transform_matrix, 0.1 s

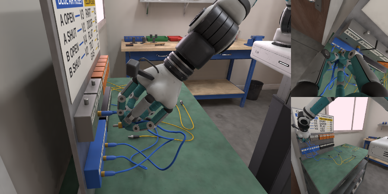R 704 441 283, 64 4 -76, -18 -96 -20, 3, tips 0 -9 143, 8 -3 142, 3 6 142, -4 13 145, -10 -8 145. Base. Camera 662 797 520, 0 -90 -45, -100 -1 1
matrix: 0.742 -0.183 0.645 0.704 -0.268 -0.963 0.035 0.441 0.614 -0.199 -0.764 0.283; gripper: 0.003; thumb: 0.000 -0.009 0.143; index: 0.008 -0.003 0.142; middle: 0.003 0.006 0.142; ring: -0.004 0.013 0.145; little: -0.010 -0.008 0.145
base: 0.000 0.000 0.000

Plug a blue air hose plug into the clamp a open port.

matrix: 0.740 -0.179 0.648 0.722 -0.267 -0.963 0.038 0.442 0.617 -0.201 -0.760 0.282; gripper: 0.017; thumb: 0.000 0.009 0.130; index: -0.018 0.006 0.120; middle: -0.012 -0.016 0.120; ring: 0.012 -0.016 0.119; little: 0.020 0.008 0.118
